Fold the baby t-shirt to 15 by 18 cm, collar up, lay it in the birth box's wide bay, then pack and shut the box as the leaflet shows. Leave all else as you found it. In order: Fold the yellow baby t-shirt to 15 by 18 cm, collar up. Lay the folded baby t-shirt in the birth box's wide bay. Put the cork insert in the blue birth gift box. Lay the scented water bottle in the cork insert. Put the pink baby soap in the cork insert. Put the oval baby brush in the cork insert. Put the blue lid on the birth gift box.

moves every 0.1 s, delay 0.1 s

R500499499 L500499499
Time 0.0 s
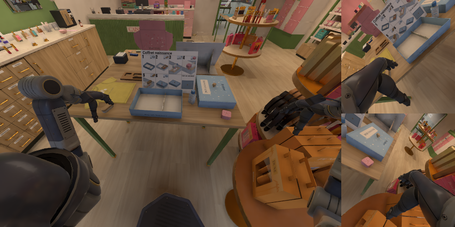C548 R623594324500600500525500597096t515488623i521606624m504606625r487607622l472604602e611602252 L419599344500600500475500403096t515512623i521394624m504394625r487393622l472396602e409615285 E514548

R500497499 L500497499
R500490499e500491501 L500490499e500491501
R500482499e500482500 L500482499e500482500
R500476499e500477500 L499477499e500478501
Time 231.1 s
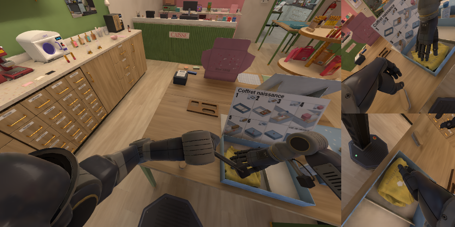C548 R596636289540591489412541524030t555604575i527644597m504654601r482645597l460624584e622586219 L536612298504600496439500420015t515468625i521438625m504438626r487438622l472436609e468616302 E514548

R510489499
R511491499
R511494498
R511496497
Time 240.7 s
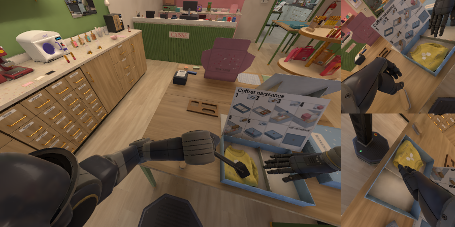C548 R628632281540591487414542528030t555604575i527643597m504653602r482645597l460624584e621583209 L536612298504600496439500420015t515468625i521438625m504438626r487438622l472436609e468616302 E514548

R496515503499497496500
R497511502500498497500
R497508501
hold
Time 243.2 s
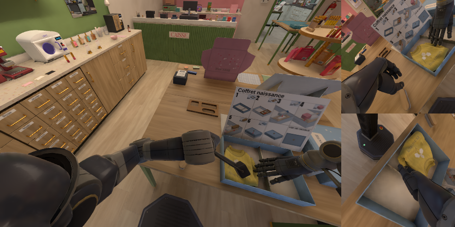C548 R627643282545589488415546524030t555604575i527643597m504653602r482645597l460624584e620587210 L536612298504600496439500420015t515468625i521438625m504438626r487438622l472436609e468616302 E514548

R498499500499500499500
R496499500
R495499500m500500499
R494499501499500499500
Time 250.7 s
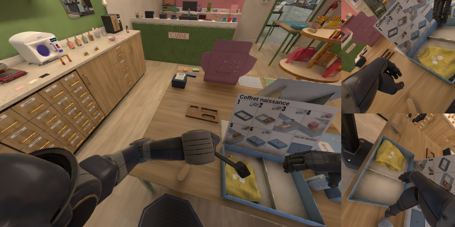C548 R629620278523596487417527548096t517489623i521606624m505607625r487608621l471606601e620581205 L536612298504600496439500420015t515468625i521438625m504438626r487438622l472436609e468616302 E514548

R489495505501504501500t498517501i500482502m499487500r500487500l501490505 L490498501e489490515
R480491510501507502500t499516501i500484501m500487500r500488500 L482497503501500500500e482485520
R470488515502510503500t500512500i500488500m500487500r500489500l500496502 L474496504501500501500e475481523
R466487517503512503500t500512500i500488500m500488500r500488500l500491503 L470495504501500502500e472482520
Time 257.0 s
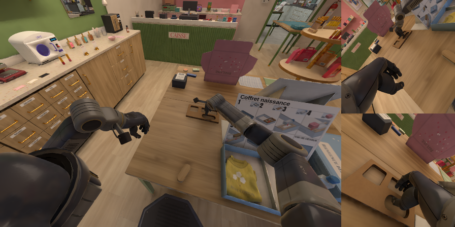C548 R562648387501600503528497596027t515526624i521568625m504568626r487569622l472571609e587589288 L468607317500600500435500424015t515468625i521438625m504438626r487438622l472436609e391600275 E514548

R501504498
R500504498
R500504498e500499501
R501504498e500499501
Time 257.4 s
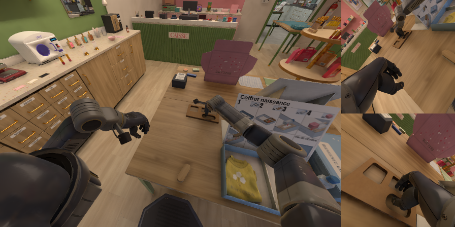C548 R562650387501600503528497596027t515526624i521568625m504568626r487569622l472571609e587589288 L468606317500600500435500424015t515468625i521438625m504438626r487438622l472436609e391600275 E514548

R502503498e499501500
R501503498e499501499
hold
R500499499
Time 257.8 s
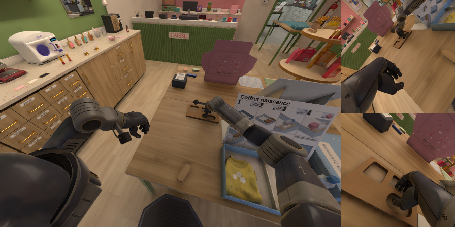C548 R563651387501600503528496596027t515526624i521568625m504568626r487569622l472571609e588589288 L468606317500600500435500424015t515468625i521438625m504438626r487438622l472436609e391600275 E514548

hold
hold
hold
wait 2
Rt500503500i500497500m500496500r500496500l500496500
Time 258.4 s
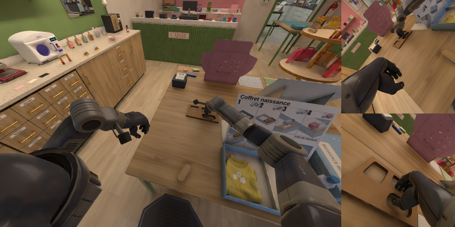C548 R562651387501600503528497596027t515526624i521568625m504568626r487569622l472571609e587589288 L468606317500600500435500424015t515468625i521438625m504438626r487438622l472436609e391600275 E514548

Rt500505500i500496500m500494500r500495500l500495500
Ri500495500m500494500r500495500l500495500
Rt500504500i500495500m500494500r500495500l500494500
Rt500504500i500495500m500494500r500495500l501494500
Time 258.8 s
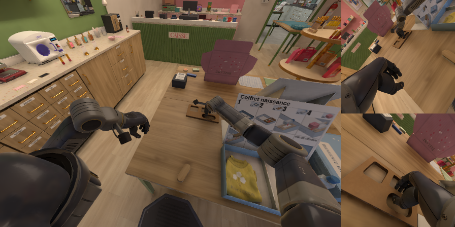C548 R562651387501600503528497596017t515531624i521563625m504561626r487563622l472565609e587589288 L468606317500600500435500424015t515468625i521438625m504438626r487438622l472436609e391600275 E514548

Rt500504500i500495500m500494499r500495500l501494500
Rt500504500i500495500m500494499r500495500l500494500
Rt500499500i500495500m500499499r500495500l500495500
Ri500495500r500494500l500495500
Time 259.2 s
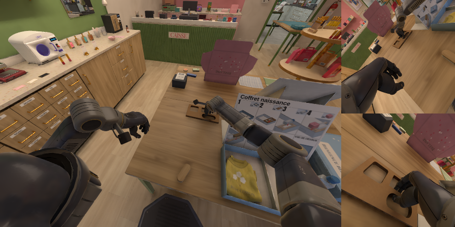C548 R562651387501600503528497596011t515532625i521558626m504557626r487557622l472557609e587589288 L468606317500600500435500424015t515468625i521438625m504438626r487438622l472436609e391600275 E514548

Rt501511497i500496498m500497498r500496499l500496500
Rt502523492i499492496m501494498
Rt504533487i499488494m501492497r501496498
Rt503530488i499486494
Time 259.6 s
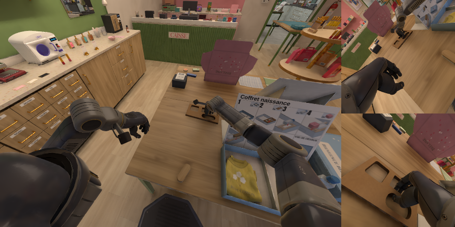C548 R562651387501600503528497596008t516534624i521557625m504556625r487555622l472553609e587589288 L468606317500600500435500424015t515468625i521438625m504438626r487438622l472436609e391600275 E514548

Rt502528488m500492496
Ri499485494m500491496
hold
R500496499
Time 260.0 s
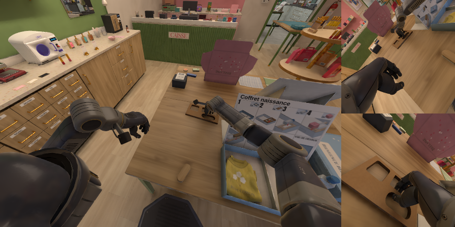C548 R562651387501600503528497596007t516535624i521557625m504556625r488555622l472553609e587589288 L468606317500600500435500424015t515468625i521438625m504438626r487438622l472436609e391600275 E514548

R499493499
R497488499
R495485498500500501500
R494484497
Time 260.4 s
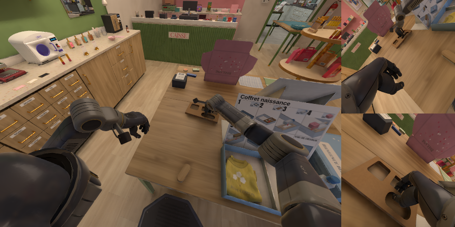C548 R561646387501600503528497596007t516535624i521558626m504556625r488554622l472553609e588588289 L468606317500600500435500424015t515468625i521438625m504438626r487438622l472436609e391600275 E514548

R494484495
R494484494
R494485493
R493487493t500527488r500497499
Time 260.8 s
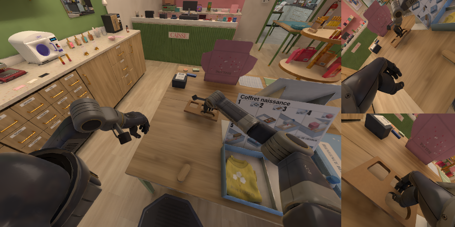C548 R558640385501600503528497596007t516535624i521558626m504556625r488554622l472553609e590586288 L468606317500600500435500424015t515468625i521438625m504438626r487438622l472436609e391600275 E514548

R493489493
R494491495
R496493496
R498496497
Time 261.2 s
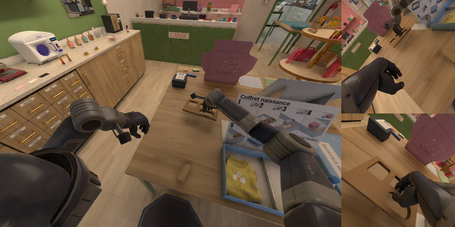C548 R555636383501600503528497596007t516535624i521558626m504556625r487554622l472553609e590585288 L468606317500600500435500424015t515468625i521438625m504438626r487438622l472436609e391600275 E514548

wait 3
Rt499526489
hold
hold
R496496492
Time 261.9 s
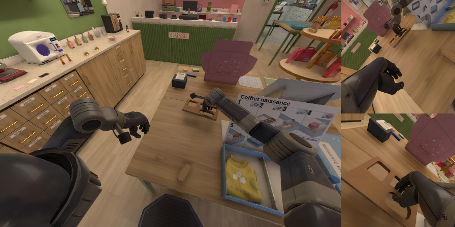C548 R555636383501600503528497596007t516535624i521558626m504556625r487554622l472553609e590585288 L468606317500600500435500424015t515468625i521438625m504438626r487438622l472436609e391600275 E514548

R492493485e507498496
R489489477501499500500e511498494
R487486470e512499492
R487486467500499500500
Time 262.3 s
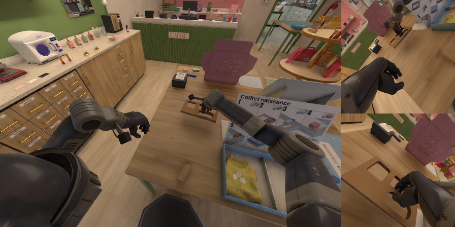C548 R550632374501600504527496596007t516535624i521558626m504556625r487554622l472553609e595584285 L468606317500600500435500424015t515468625i521438625m504438626r487438622l472436609e391600275 E514548

R488488467
R490490468499498500500
R491490470499497500500e510500492
R491491470500494500500e511498491
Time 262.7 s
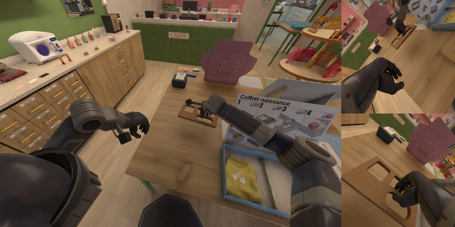C548 R546627360501600504525496597007t516535624i521558626m504556625r487554622l472553609e599585281 L468606317500600500435500424015t515468625i521438625m504438626r487438622l472436609e391600275 E514548

R490491469500490500500t498526488r501496498
R491491469499487500500
R492491471499485500500
R493491474500483500500
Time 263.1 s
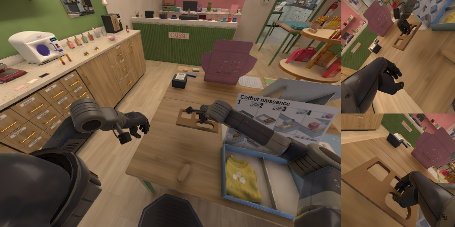C548 R541624347501600504506496600007t516535624i521558625m504556625r488554621l472553609e605586276 L468607317500600500435500424015t515468625i521438625m504438626r487438622l472436609e391600275 E514548

R493493475500482500500e515496485
R494495477499482500500
R495496479499483500500
R496496483500484501500
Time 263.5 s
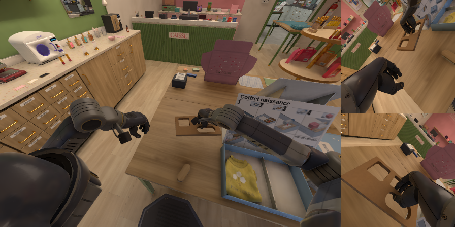C548 R539621338500600504480496598007t516535624i521558625m504556625r488554621l472553609e611584269 L468606317500600500435500424015t515468625i521438625m504438626r487438622l472436609e391600275 E514548

R497497485500485501500
R499498487500486500500
R500498488500486500500
R501498489500485500500t498526489i499484493m501490495r501497499e508494489
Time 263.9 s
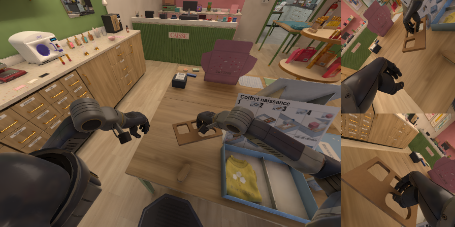C548 R538620332499600504458496591007t515535624i521558626m504556625r488554621l472553609e615584264 L468606317500600500435500424015t515468625i521438625m504438626r487438622l472436609e391600275 E514548

R503498490500486500500
R504498490500486500500
R504499490500486500500
R504498491500486501500
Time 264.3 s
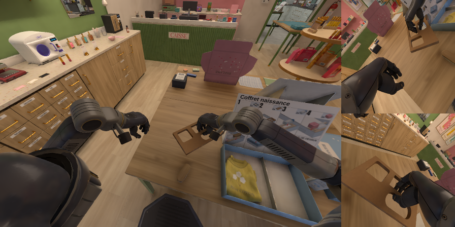C548 R539620328498600504439496579007t515534624i522557625m505556625r488554622l472553609e618583259 L468607317500600500435500424015t515468625i521438625m504438626r487438622l472436609e391600275 E514548

R505498491499486500500
R504499491499486500500
R505499492500486500500
R505498492500485500500e502499495
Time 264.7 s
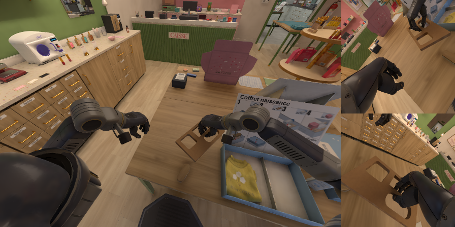C548 R541620324497600503424496565007t515534624i522557625m505556625r488554622l472553609e619583255 L468607317500600500435500424015t515468625i521438625m504438626r487438622l472436609e391600275 E514548

R504498492500485500500e502498497
R504499493500486500500
R503499493500486500500
R504499494500486500500
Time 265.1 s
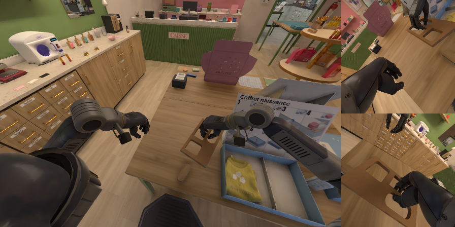C548 R543619322497600502411496546007t515534624i522557625m505556625r488554622l472553609e619583254 L468607317500600500435500424015t515468625i521438625m504438626r487438622l472436609e391600275 E514548

R504499494500486500500
R504499494500486500500
R504499494500486500500
R504499495499487500500
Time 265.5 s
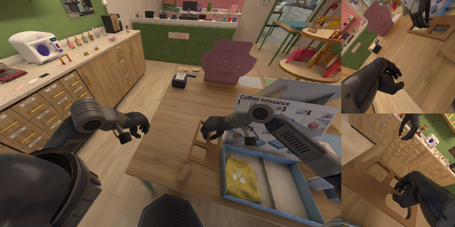C548 R545619319496600502404496526007t515534624i522557625m505556625r488555622l472553609e619584255 L468607317500600500435500424015t515468625i521438625m504438626r487438622l472436609e391600275 E514548

R503500496499489500500e499497506
R502500497500492500500
R502500498500494499500
hold
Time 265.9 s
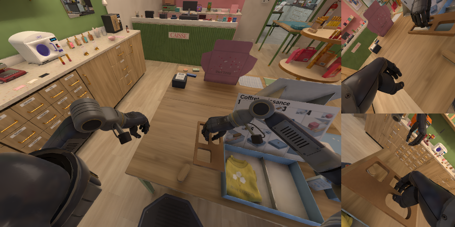C548 R546619318497600501401496513007t515534624i522557625m505556625r488555622l472553609e618583257 L468606317500600500435500424015t515468625i521438625m504438626r487438622l472436609e391600275 E514548

hold
hold
B500498500
B499491500
B497480500
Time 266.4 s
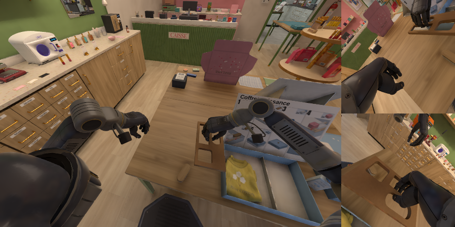C548 R546619318497600501401497512007t515534624i522557625m505556625r488555622l472553609e620583257 L468607317500600500435500424015t515468625i521438625m504438626r487438622l472436609e392600275 E514548

B495470500
B494461500
R503499497 B493453500
R501499498500500501500 B492446501
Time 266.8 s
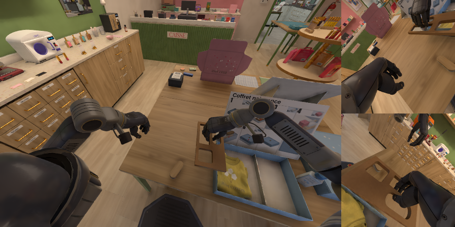C548 R547619318497600501401497512007t515534624i522557625m505556625r488555622l472553609e622583256 L468606317500600500435500424015t515468625i521438625m504438626r487438622l472436609e394600274 E514548

Rt499526490i498486494r500496498 B491441501
R500500499 B490437501
B490435500
B490434500
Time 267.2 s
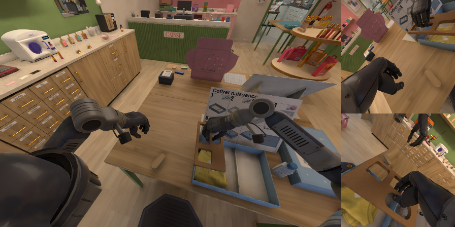C548 R546619318496600501401496512007t515534624i521557625m505555625r488554621l472553609e622583255 L468607317500600500435500424015t515468625i521438625m504438626r487438622l472436609e394600273 E514548

B490435500
B490438501
B491442501
B492447500
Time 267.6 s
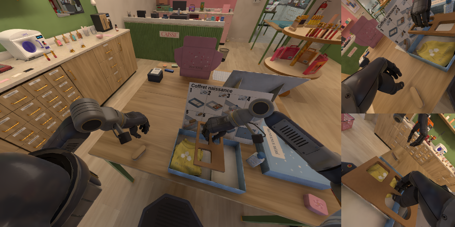C548 R546619318496600501401496512007t515534625i521557625m505555625r488554621l472553609e620584256 L467606317500600500435500424015t515468625i521438625m504438626r487438622l472436609e393600274 E514548

B493454500
B494463500
B496472500
B497482500
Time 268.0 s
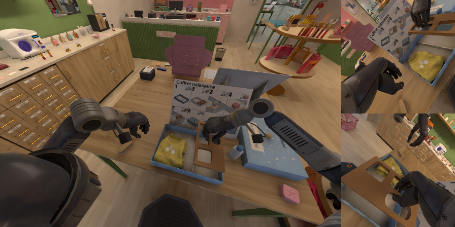C548 R545619318496600501401496512007t515534625i521557625m505555625r488554621l472553609e618584257 L467606317500600500435500424015t515468625i521438625m504438626r487438622l472436609e391600275 E514548

B498492500
hold
hold
hold
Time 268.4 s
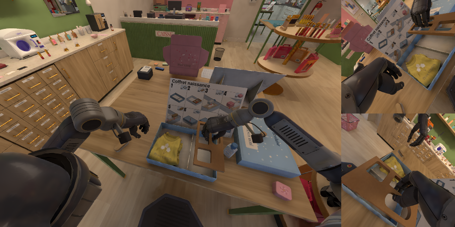C548 R546619318496600501401496512007t515534625i521557625m505555625r488554621l472553609e618584257 L467607317500600500435500424015t515468625i521438625m504438626r487438622l472436609e391600275 E514548

hold
hold
R499503498500501499500
R497508499499501499500
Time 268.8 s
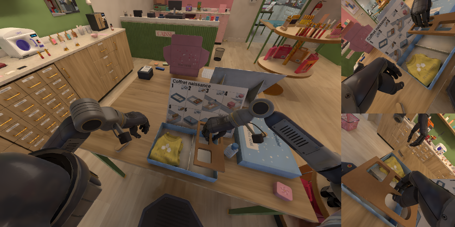C548 R546619318496600501401496513007t515534625i521557625m505555625r488554621l472553609e618584257 L468606317500600500435500424015t515468625i521438625m504438626r487438622l472436609e391600275 E514548

R496513498499502498500
R496517497499503498500
R497519498499502499500
R499519499499501499500
